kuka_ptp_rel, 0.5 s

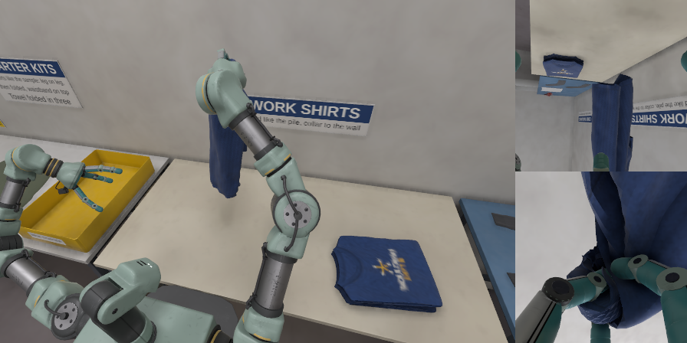R joints 139 14 -76 60 -131 83 120, 598 -40 775, 95 26 -18, -21 94 25, 13, tips 0 5 144, 14 11 145, -18 10 142. L joints 112 79 -69 92 -88 117 47, 408 387 420, 32 -67 -67, 64 67 -37, 142, tips 0 82 147, 71 -41 147, -71 -41 147. Torso joints 322. Base. Camera -83 -312 1045, 72 22 -66, 26 -96 -4

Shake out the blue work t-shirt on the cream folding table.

R: PTP_REL {A1 -3.41, A2 11.34, A3 -2.68, A4 33.39, A5 -8.75, A6 5.10, A7 20.77}
R: GRIP(18.7)
L: PTP_REL {A1 -0.13, A2 0.10, A3 -0.04, A4 0.00, A5 0.07, A6 -0.10, A7 -0.12}
